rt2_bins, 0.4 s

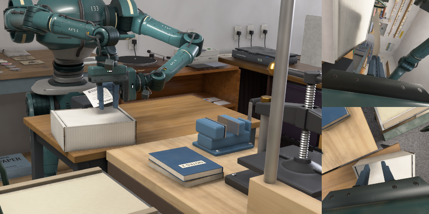R 642 -70 141, 10 0 -99, -4 -100 -1, 34. L 438 -21 146, -4 -100 -6, 5 -6 100, 0. Base. Camera 2058 -593 561, -86 43 -27, 44 90 4

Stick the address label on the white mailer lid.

0 128 128 128 128 128 128 177 150 123 121 125 123 126 255 128 128 128
